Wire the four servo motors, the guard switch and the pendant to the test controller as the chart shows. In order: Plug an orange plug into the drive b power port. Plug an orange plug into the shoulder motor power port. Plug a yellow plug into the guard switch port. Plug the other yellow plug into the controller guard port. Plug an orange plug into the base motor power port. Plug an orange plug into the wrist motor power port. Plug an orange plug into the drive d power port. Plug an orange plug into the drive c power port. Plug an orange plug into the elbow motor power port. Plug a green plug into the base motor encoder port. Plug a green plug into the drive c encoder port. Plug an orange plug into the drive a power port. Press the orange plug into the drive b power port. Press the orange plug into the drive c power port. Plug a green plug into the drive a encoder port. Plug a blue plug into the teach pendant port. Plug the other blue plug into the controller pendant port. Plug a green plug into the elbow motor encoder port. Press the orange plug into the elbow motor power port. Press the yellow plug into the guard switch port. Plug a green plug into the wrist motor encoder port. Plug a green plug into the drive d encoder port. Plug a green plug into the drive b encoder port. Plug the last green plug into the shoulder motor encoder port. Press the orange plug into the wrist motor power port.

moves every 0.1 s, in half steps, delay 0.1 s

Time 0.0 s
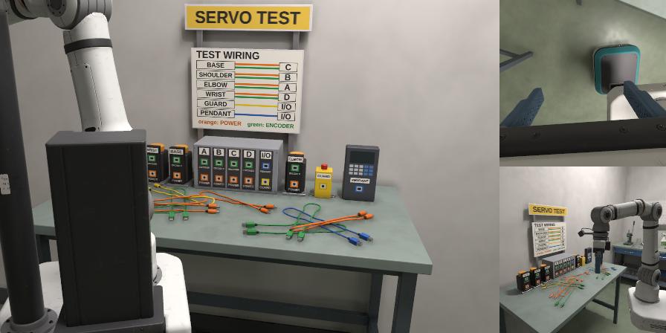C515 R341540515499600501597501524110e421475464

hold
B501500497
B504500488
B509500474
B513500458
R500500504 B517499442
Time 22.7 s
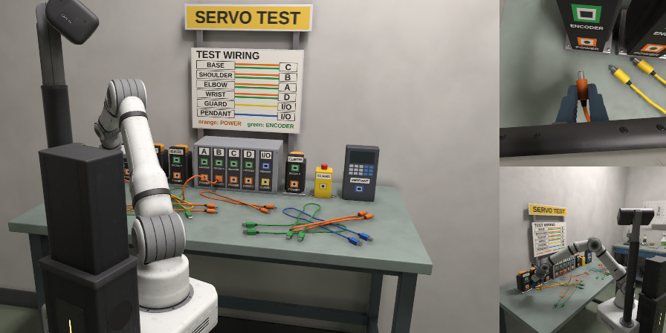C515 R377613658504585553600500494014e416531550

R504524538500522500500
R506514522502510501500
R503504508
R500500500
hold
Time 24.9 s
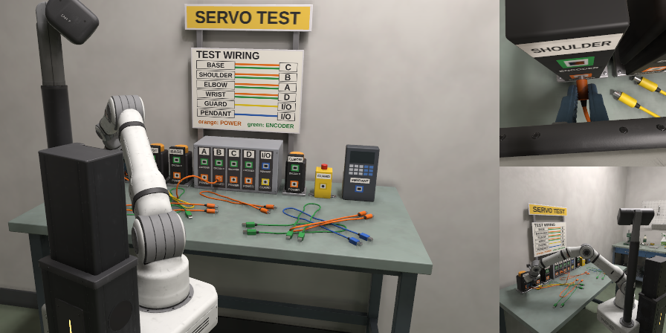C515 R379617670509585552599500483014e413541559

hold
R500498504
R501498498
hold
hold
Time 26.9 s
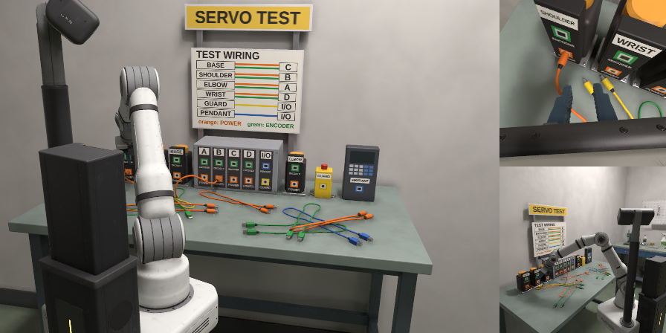C515 R392599654487579560594490533028e429519538

R535488473509462495500
R531490476508466497500
R530494478507470499500
R533494477507470499500
R533498477507472499500
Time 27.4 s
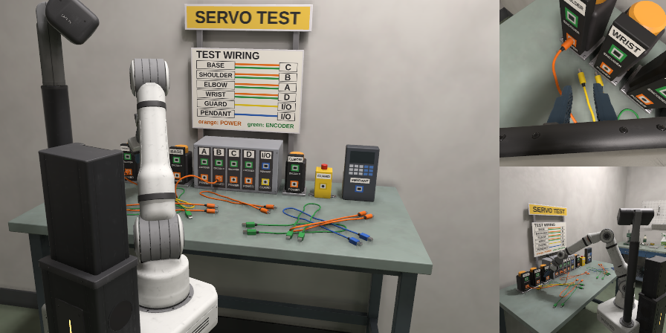C515 R400597647471575559579484559028e438514530

R530506478507476499500
R525516482505480498500
R515526491503486499500
R505530498
R500522500500498500500
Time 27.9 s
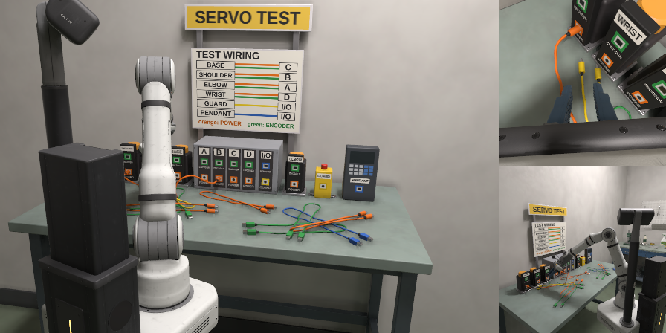C515 R406600642461573557567480571028e442513528

hold
hold
R500502500
hold
R500500500
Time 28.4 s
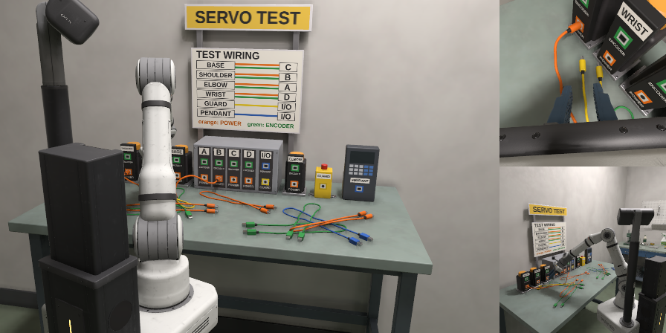C515 R406602642461573557567480571028e442513529

R499502504
R485520522499502497500
R473542541495504496500
R465554550493504495500
R469550546495504496500
R473544541496504494500
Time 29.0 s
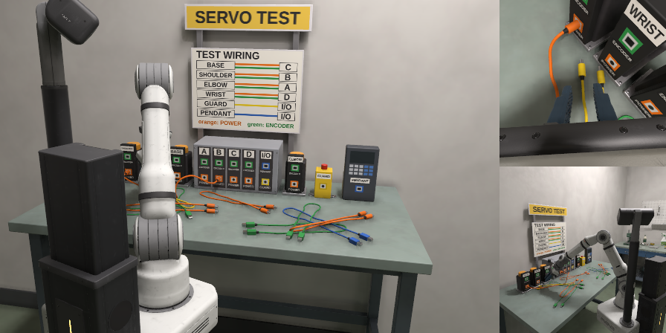C515 R401611650464576555568481571028e438519541

R477540536496504494500
R481538531497504497500
R483534526
R485532520498502499500
R489528517499502497500
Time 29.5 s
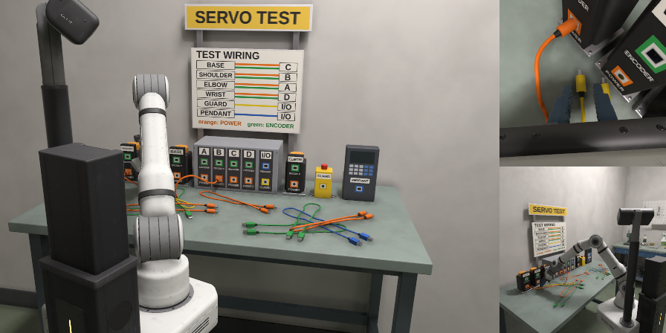C515 R396620658468578554569480569028e434525550

R494526510
R496520505
R499514502
R500510500
R500506500498500499500
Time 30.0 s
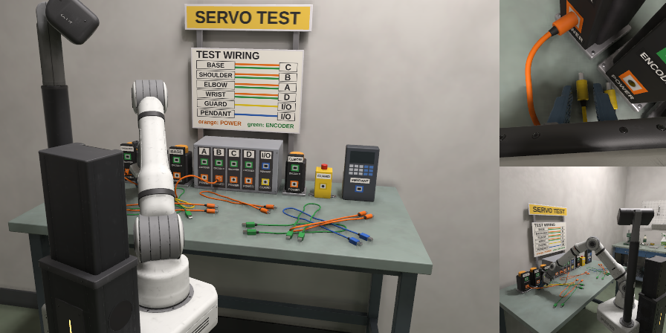C515 R394626661470579554570480569028e432529554

R500502500
hold
hold
R500500500500500500472
hold
hold
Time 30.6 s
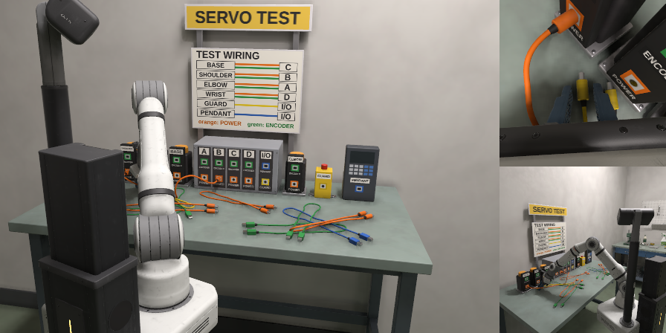C515 R394627661470579553570480569028e432530554

hold
hold
hold
R500490500
R500476500
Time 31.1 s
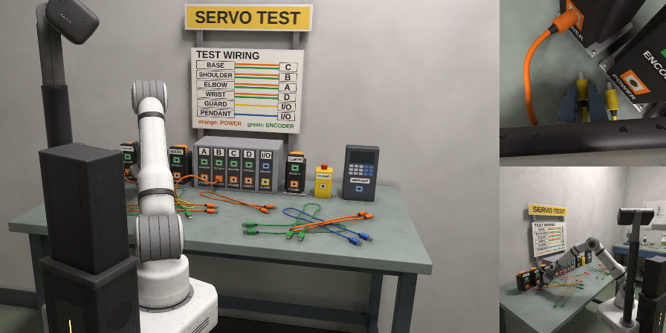C515 R394627661470579553570480569014e432530554

R500458494
R498446484
R496440479
R493442474
R494452476
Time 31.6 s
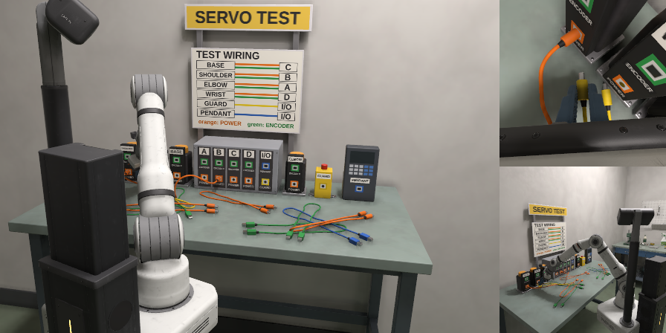C515 R393615658470579553570480569014e433525548

R496462479
R497476486
hold
hold
hold
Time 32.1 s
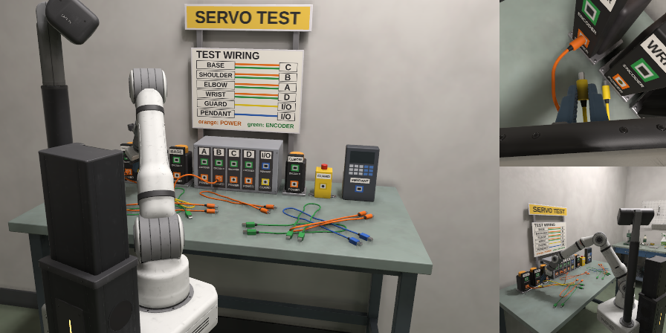C515 R393608654470579553570480569014e434521542

hold
R500498500
hold
hold
hold
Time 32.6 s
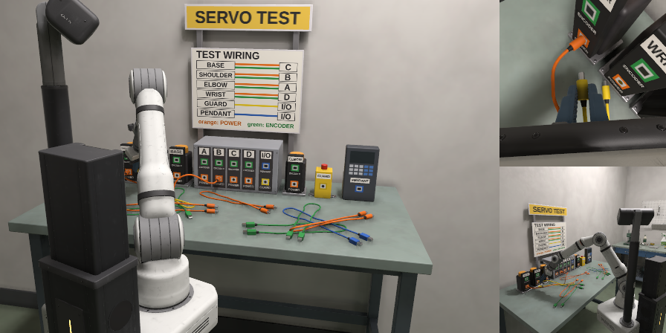C515 R393608654470579553570480569014e434521542

R493498484
R484498465
R476496443500496500500
R472496430500494500500
R469500423500490500500
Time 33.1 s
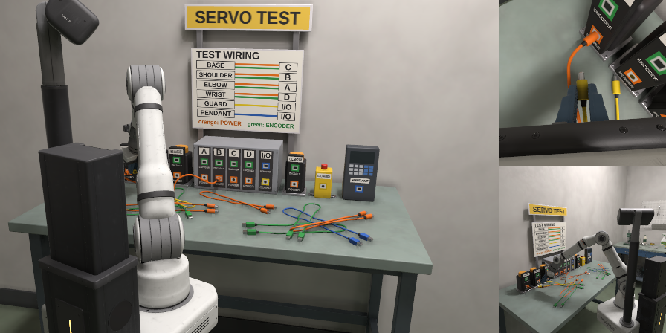C515 R389608646469579553569480570014e433518538

R467506420500488500500
R466512417500486500500
R467516416500484500500
R467518416500486500500
R468520418497488501500
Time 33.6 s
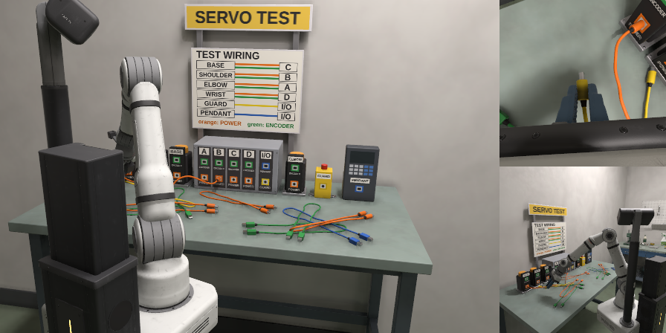C515 R381610624463579550560480577014e434513526

R472518426497490501500
R476514436500492500500
R482510449500496500500
R484508464
R490504481
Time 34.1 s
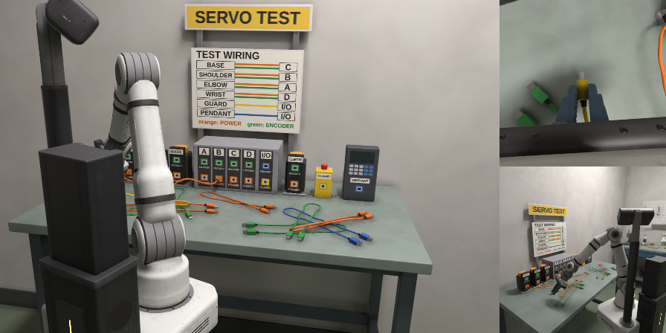C515 R374614607460579547555480581014e434510517

R497502492
hold
hold
hold
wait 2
R507472503
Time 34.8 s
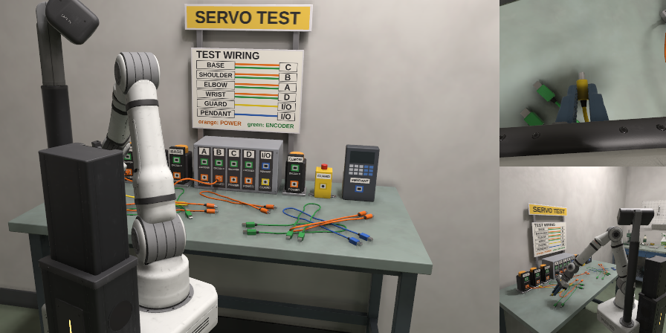C515 R374615606460579547555480581014e434510517

R515442506500502500500
R527414509500506500500
R532402511499508502500
R539392511497510501500
R541390510497512501500
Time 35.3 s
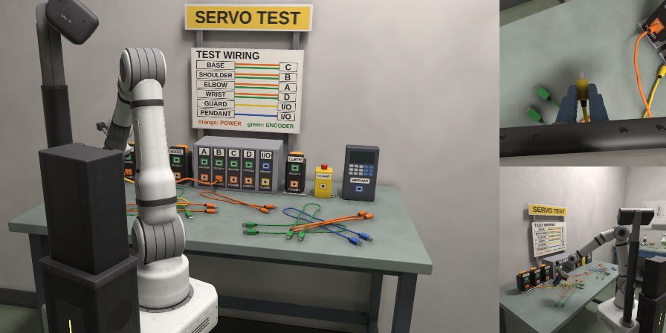C515 R379597608461579548558481579014e439507508

R547392512500514500500
R553396513499514502500
R562398512499514502500
R571404511497514501500
R580412511497516501500
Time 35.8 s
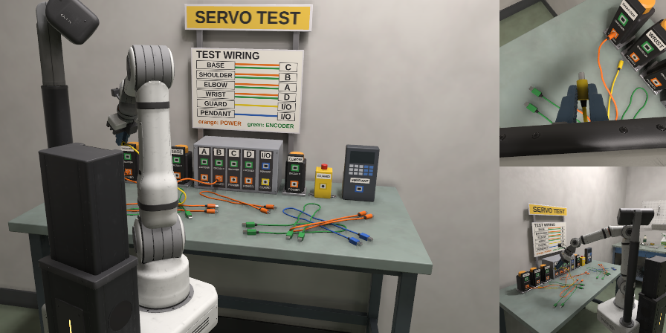C515 R395567612466579551569483571014e447506494

R589422510499516502500
R598436509499518502500
R606448510499518502500
R612464511499518502500
R617476508499518502500
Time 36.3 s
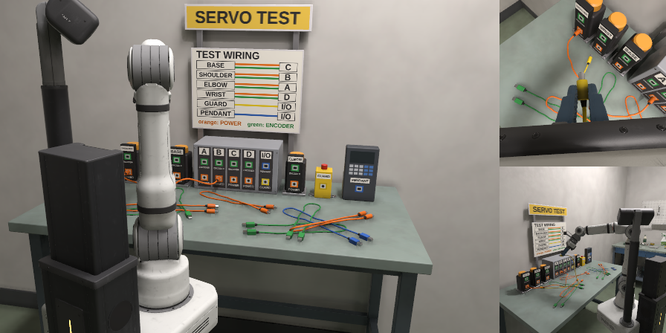C515 R418552614472579555578486561014e449506489

R619488505499520502500
R618498507499520502500
R618510507497520501500
R618520507497520501500
R617526504499520504500
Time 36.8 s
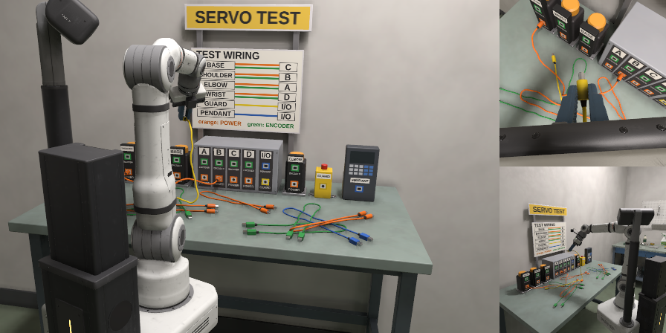C515 R449551616479579558587488547014e448506488

R617530504499520502500
R616534506499520502500
R615538508499520502500
R614540505499520502500
R613542504499520502500
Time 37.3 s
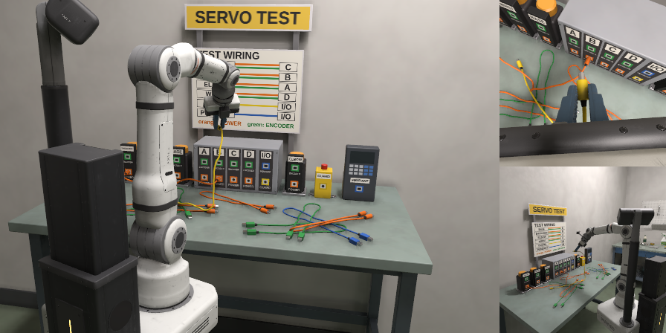C515 R482560617488579560595492530014e451506496

R609546503499520502500
R609550503499520502500
R611552504501520503500
R610552505501520503500
R608554505499518502500
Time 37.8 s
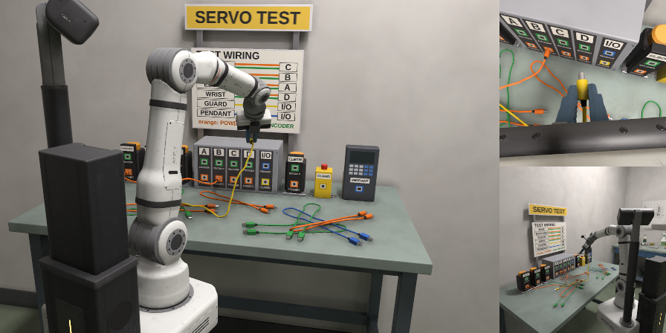C515 R508571618495579562599495515014e457507505

R606556504499518502500
R604558503501518503500
R602560504502516501500
R601562506500516500500
R600562510499516502500
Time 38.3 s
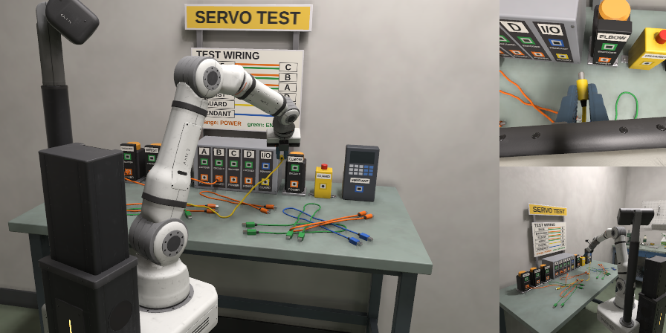C515 R535586620503578562600497500014e471511516

R600564510501514503500
R598566509502512501500
R593568509502512501500
R590570512500512500500
R578566516500510500500
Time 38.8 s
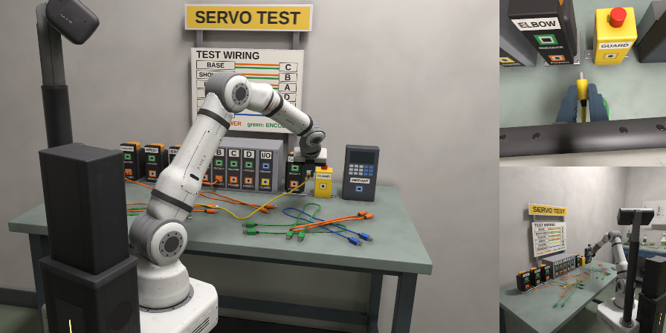C515 R563605623509578561599499487014e492524529

R563560519500508500500
R543546522
R527536519
R512518513
R502506505
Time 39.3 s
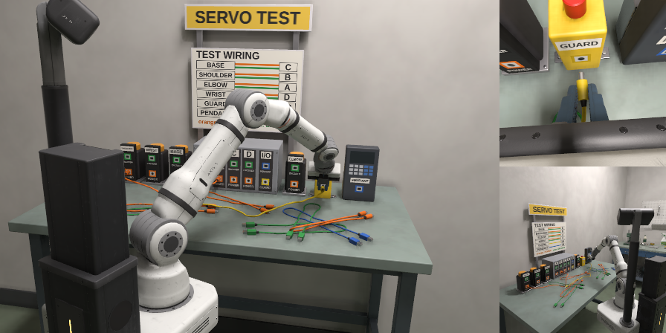C515 R573616628511579561599499484014e501533536

hold
hold
hold
hold
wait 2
R503500508
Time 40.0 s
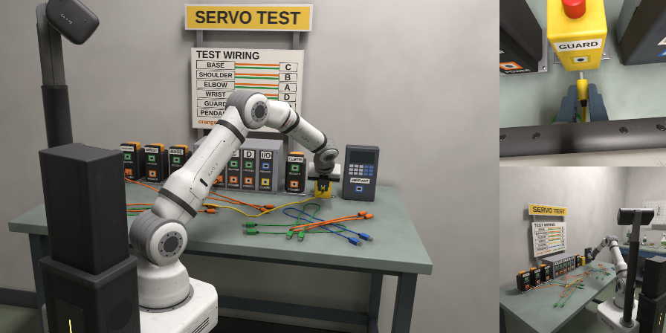C515 R573616628511578561599499484014e501533536

R504500517
R505500519
R502500516502500501500
R503498514
R503500514
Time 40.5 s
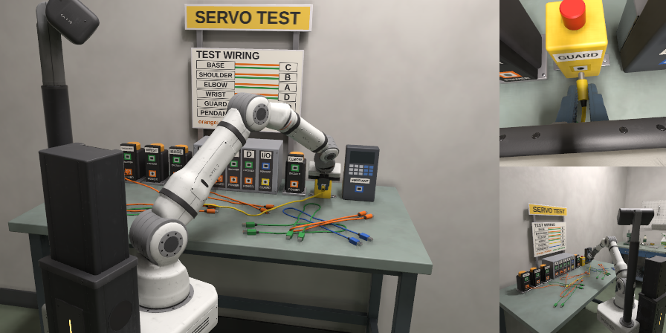C515 R574616631511578562599500484014e502535538

R503500514
R504500517
R504498521
R506498524
R505498519
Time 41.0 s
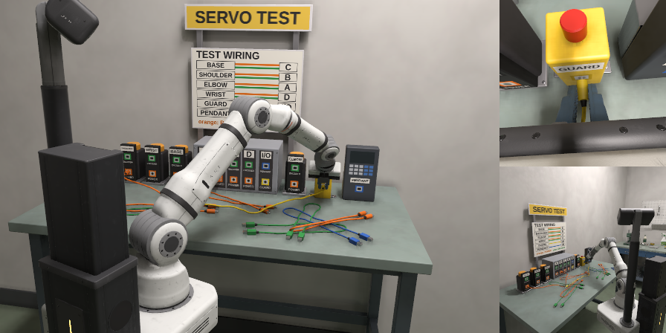C515 R575616635510579561599500484014e504538541

R504500512
R502498505
R501500498
hold
hold
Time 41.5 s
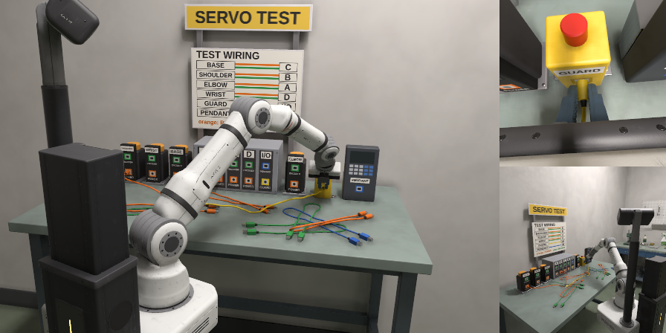C515 R575617636510578562599500484014e503538541

R501498498
hold
R501498498500500500515
R501498498500500500514
hold
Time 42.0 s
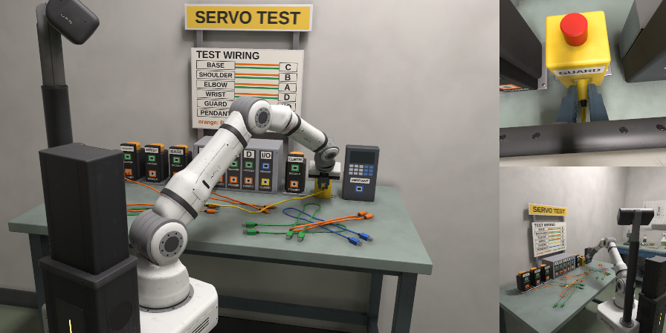C515 R575616636510578562599500484017e503538541

hold
R497498497
R490484487
R475468477
R445456469498492499500
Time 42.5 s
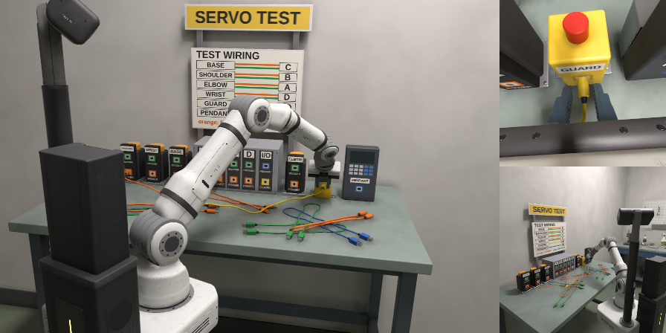C515 R574615634510578562599500484028e503537540

R415458466496484500500
R392464467496472500500
R380470471496464500500
R376476476496458500500
R373478479493454501500
